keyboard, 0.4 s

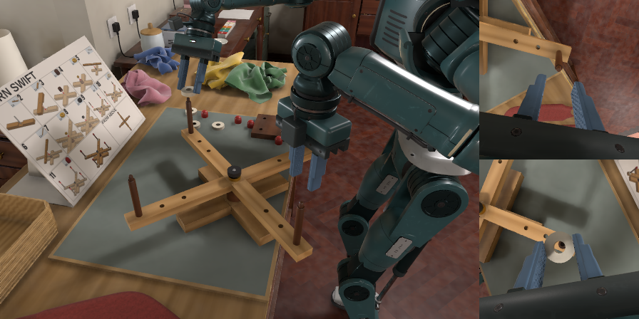R -126 426 878, -21 87 -45, -91 0 42, 34. L 104 394 490, -1 100 0, 55 0 -83, 34. Base. Camera 645, 0 59 80, 100 0 0

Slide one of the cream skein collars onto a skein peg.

R> a3 f2 s3 e1 x10
